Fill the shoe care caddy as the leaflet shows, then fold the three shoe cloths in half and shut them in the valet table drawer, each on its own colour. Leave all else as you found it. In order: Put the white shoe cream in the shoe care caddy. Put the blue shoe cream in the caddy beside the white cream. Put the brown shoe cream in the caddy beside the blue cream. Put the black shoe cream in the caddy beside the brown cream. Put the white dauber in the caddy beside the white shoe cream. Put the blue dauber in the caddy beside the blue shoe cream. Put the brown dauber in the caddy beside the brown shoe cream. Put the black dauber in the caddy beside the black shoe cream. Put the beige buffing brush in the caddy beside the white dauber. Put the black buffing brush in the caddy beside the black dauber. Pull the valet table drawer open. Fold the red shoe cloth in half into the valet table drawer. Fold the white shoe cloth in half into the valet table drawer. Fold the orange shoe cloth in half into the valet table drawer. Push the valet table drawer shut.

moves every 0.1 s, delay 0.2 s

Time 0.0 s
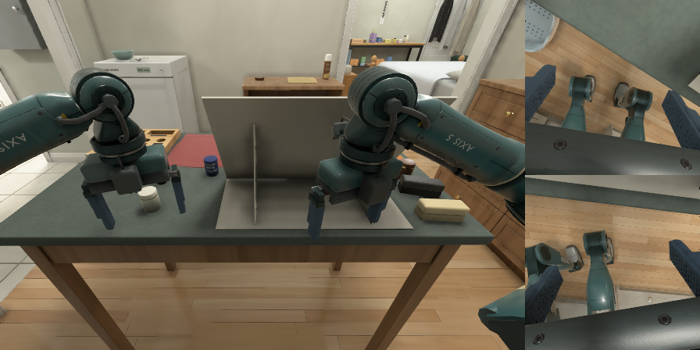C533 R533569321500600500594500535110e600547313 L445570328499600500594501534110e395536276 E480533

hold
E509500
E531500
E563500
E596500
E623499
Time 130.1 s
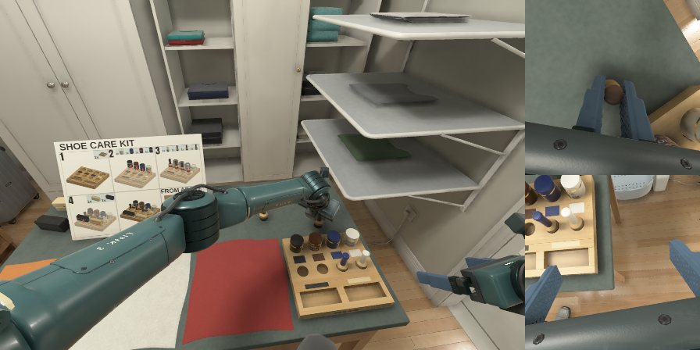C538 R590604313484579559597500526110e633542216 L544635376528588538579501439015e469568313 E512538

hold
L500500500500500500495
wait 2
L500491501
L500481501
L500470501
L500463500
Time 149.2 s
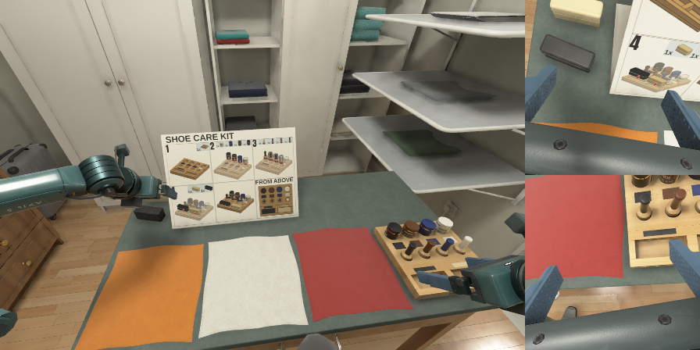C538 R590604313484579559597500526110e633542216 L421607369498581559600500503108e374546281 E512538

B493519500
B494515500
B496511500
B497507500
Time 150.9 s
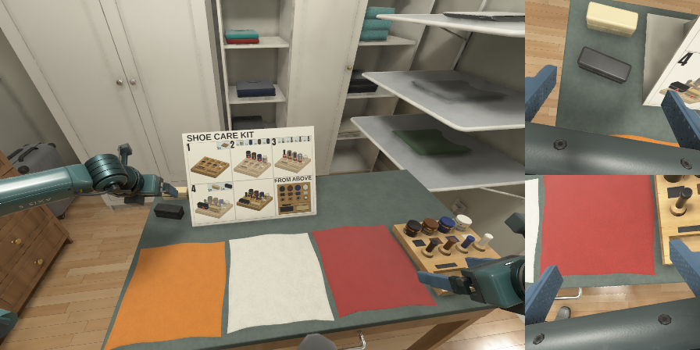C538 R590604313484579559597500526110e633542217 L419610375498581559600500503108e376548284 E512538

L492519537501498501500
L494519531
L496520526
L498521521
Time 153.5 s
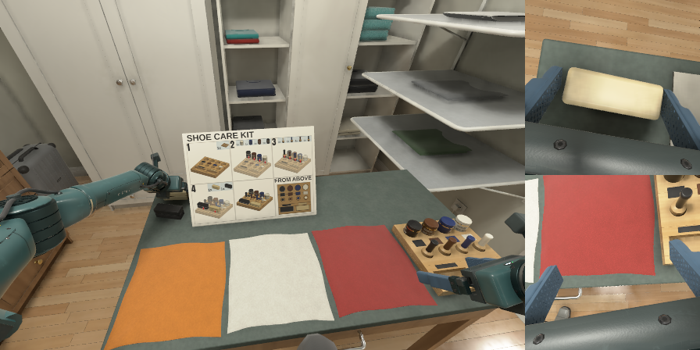C538 R590604313484579559597500526110e633542216 L416639410496580560600501505098e406566308 E512538

L500500500500500500494
hold
L500500500500500500494
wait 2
L499492496
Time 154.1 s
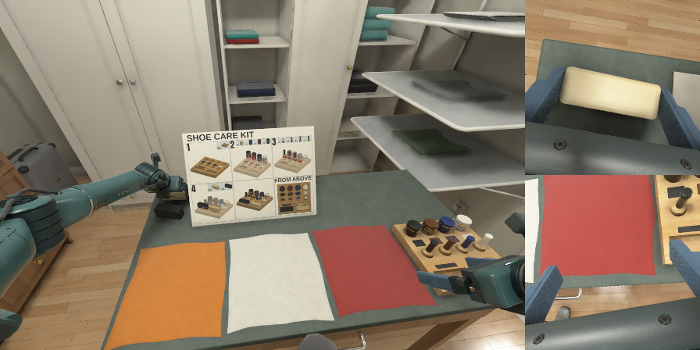C538 R590604313484579559597500526110e633542216 L416639410496580560600501505091e406566308 E512538

L499484492
L499477486
L499474479
L498471471
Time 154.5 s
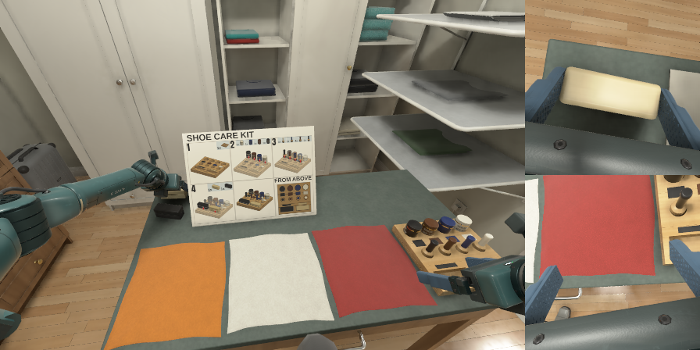C538 R590604313484579559597500526110e633542216 L416634407496580560600501505091e402564307 E512538

L499468465
L499468462
L501470462
L507474460
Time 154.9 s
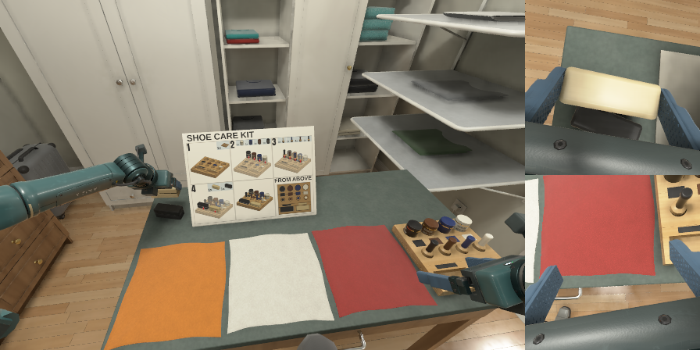C538 R590604313484579559597500526110e633542216 L415621394496580560600501505091e388557297 E512538

L513478458
L519487457
L523496459
L527501460
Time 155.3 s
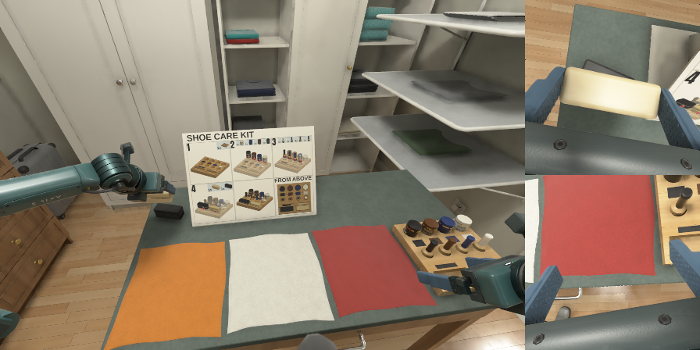C538 R590604313484579559597500526110e633542216 L419611376496580560600501505091e377550286 E512538

L529502461
L532502462
L535502466
L538503470
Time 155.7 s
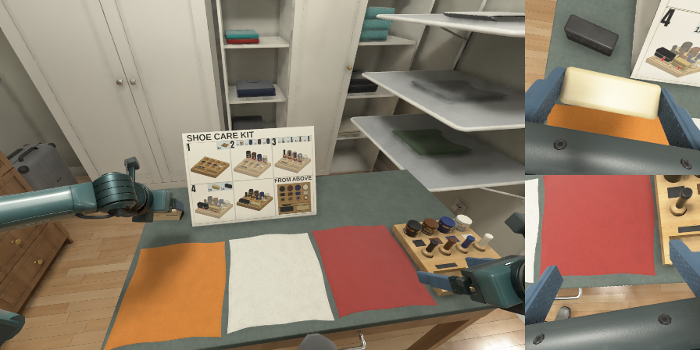C538 R590604313484579559597500526110e633542216 L431611359496580560600501505091e375548281 E512538

L541503473500499500500e516515522
L543504477e523518528
L546503481500499500500
L546503484500499500500
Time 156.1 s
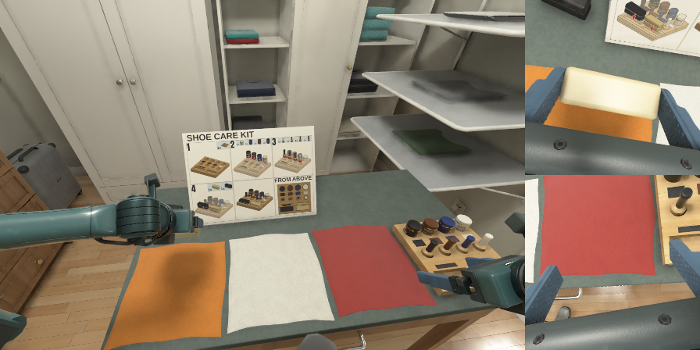C538 R590604313484579559597500526110e633542216 L448611346496580560600501506091e379553287 E512538

L547502485500499500500
L546502486
L545502486500499500500
L545502486e548508526
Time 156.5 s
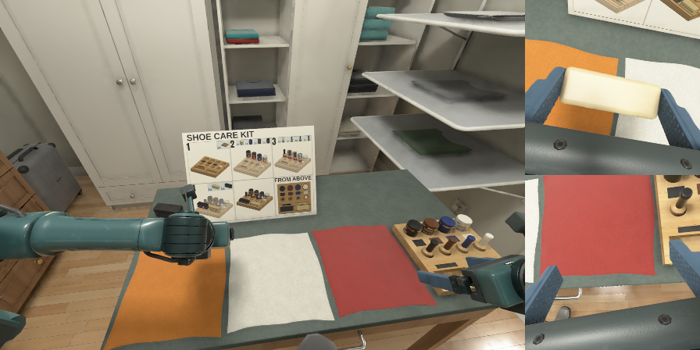C538 R590604313484579559597500526110e633542216 L468612339495580560600501508091e394563301 E512538

L546502485499499499500e552494529
L546502486e555487528
L546502487500499500500e557484524
L547502486500499500500e561481519
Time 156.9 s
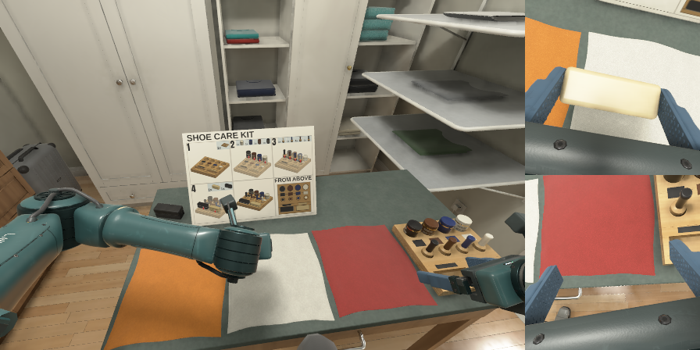C538 R590604313484579559597500526110e633542216 L489613333494580560600500510091e415567313 E512538

L547502485500499500500e561479512
L546502485500499500500e559478507
L545502484e558476502
L543502485499499499500e554477497
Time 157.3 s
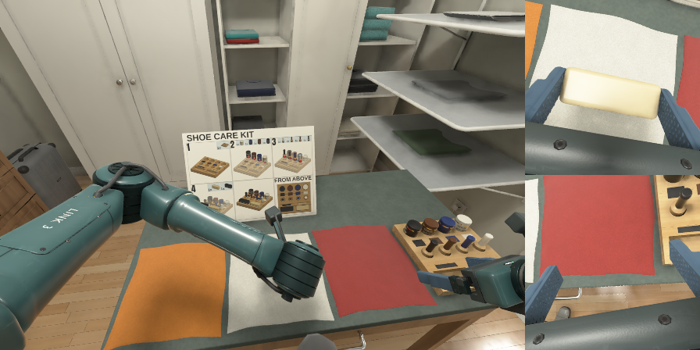C538 R590604313484579559597500526110e633542216 L509615327492580560599501511091e441560321 E512538

L540501486e546488492
L532501489
L523500492500500500500
L512500496
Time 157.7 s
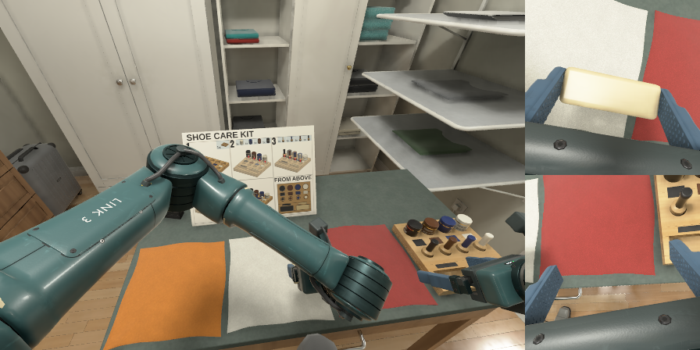C538 R590603313484579559597500526110e632542216 L527615320492580559599501513091e465551320 E512538

hold
hold
hold
B500499500
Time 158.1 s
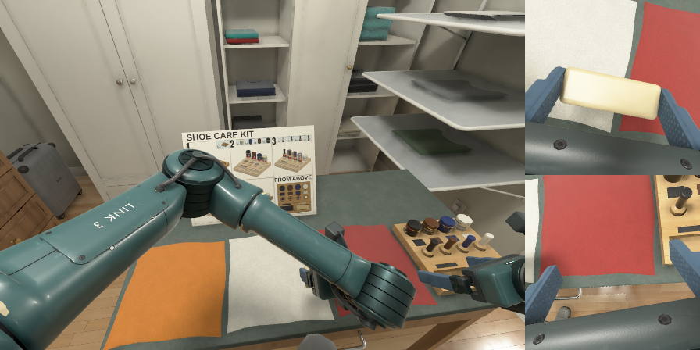C538 R590603313484579559597500526110e633542216 L532615319492580560599501513091e471552318 E512538

B501497500
B502494500
B503491500
B504489500
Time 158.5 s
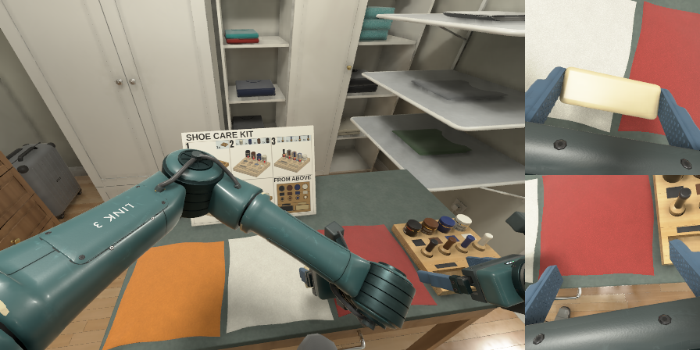C538 R590603313484579559597500526110e632542216 L532615319492580560599501513091e471552318 E512538

B505486500
B506483500
B507480500
B508477500
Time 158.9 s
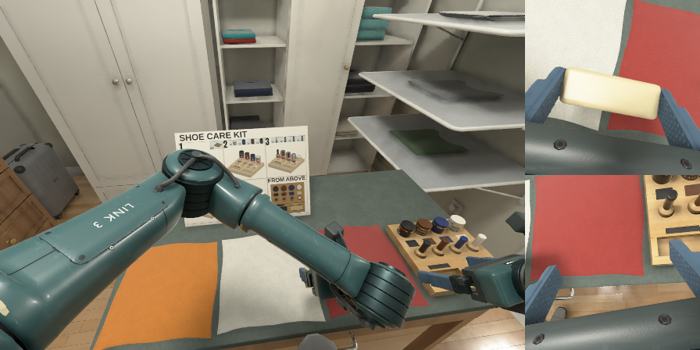C538 R590603313484579559597500526110e632542216 L532615319492580560599501513091e470552318 E512538

B509475500
B509474500
B510472500
B511469500
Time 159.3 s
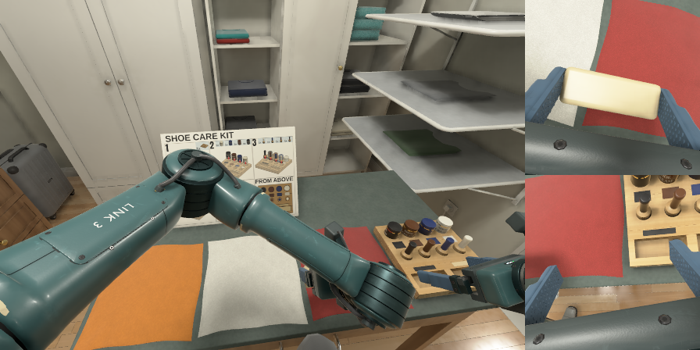C538 R590603313484579559597500526110e631542216 L532615319492580560599501513091e469552318 E512538

B511467500
B512466500
B512465500
B513463500
